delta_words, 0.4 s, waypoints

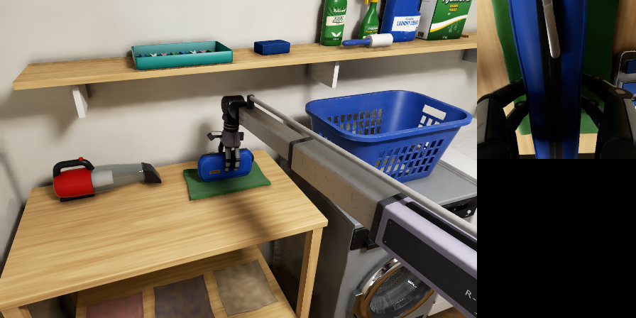R -43 661 1128, -9 100 -3, -32 0 95, 57, tips 18 -38 147, 18 34 147, -18 35 147, -18 -35 146. Camera 734, 0 49 87, 100 0 0

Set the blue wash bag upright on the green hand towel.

R right 0 tipaway 0 open 2t500499500i500501500m500501500r500499500
